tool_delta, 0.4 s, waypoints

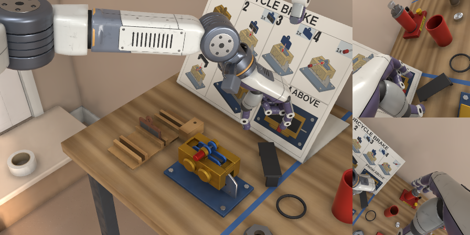R 177 235 503, 0 100 0, 68 0 74, 96, tips 15 -12 123, 21 106 124, 4 106 125, -13 107 122, -28 104 102. L 168 570 642, 1 100 3, -100 1 2, 38, tips 15 -10 124, 15 -83 126, 6 -43 74, -10 -40 66, -22 -39 59. Camera 1554, -1 65 76, 100 2 0

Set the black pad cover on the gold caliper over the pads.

R500500500 L496483540499502498499t500500500i500500500m500500499r500500500l500500500
